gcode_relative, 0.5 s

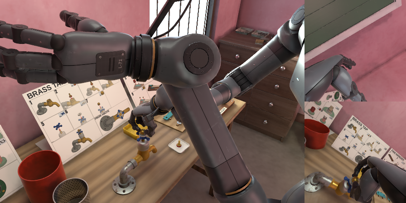R 549 -81 172, 0 0 -100, 83 -56 0, 5, tips 17 30 106, 25 59 109, 6 44 72, -13 40 64. L 622 246 624, 93 -33 17, -33 -94 -2, 96, tips 17 13 122, 29 -106 123, 6 -107 125, -18 -107 121. Base. Camera 408 544 721, 14 -82 -55, -98 -18 0

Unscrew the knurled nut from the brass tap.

T1 G91 G1 X1.7 Y2.4 Z0.3 A-0.1 B0.0 C56.8 S0.0
T1 M100 (thumb) -0.1 1.0 1.0
T1 M100 (index) 0.0 -1.5 0.5
T1 M100 (middle) 0.0 0.1 -4.6
T1 M100 (ring) -0.1 0.1 -4.3
